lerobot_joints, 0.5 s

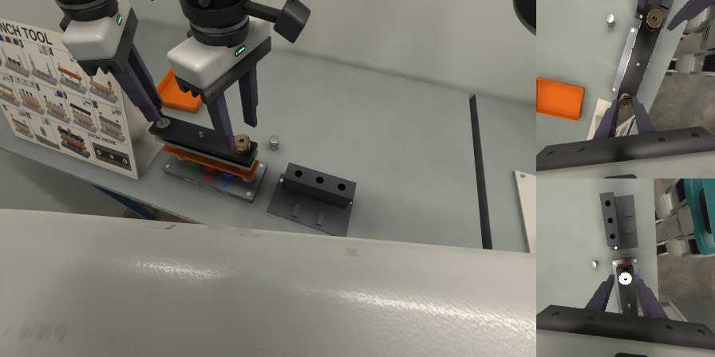R joints 102 -1 -89 86 -77 92 -153, 387 79 203, -1 -1 -100, -86 50 0, 52. L joints 131 48 -129 108 -67 77 150, 436 256 196, 0 0 -100, -98 -21 0, 31. Torso joints 408. Base. Head 5 62. Camera 134 6 507, 47 4 -88, 9 -100 0
{"right_j1.pos": 102.3, "right_j2.pos": -0.7, "right_j3.pos": -89.0, "right_j4.pos": 85.8, "right_j5.pos": -77.4, "right_j6.pos": 92.2, "right_j7.pos": -153.1, "right_grip.pos": 41, "left_j1.pos": 130.6, "left_j2.pos": 48.1, "left_j3.pos": -128.9, "left_j4.pos": 107.6, "left_j5.pos": -66.7, "left_j6.pos": 76.9, "left_j7.pos": 149.6, "left_grip.pos": 24, "t1.pos": 407.7, "forward.pos": 0.0, "left.pos": 0.0, "turn_left.pos": 0.0, "pan.pos": 5.0, "tilt.pos": 62.1}

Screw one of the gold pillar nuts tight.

{"right_j1.pos": 100.9, "right_j2.pos": -0.4, "right_j3.pos": -90.5, "right_j4.pos": 87.1, "right_j5.pos": -79.3, "right_j6.pos": 90.3, "right_j7.pos": -152.3, "right_grip.pos": 41, "left_j1.pos": 127.0, "left_j2.pos": 49.4, "left_j3.pos": -126.3, "left_j4.pos": 108.2, "left_j5.pos": -69.7, "left_j6.pos": 77.1, "left_j7.pos": 150.8, "left_grip.pos": 16, "t1.pos": 408.5, "forward.pos": 0.0, "left.pos": 0.0, "turn_left.pos": 0.0, "pan.pos": 5.0, "tilt.pos": 62.0}
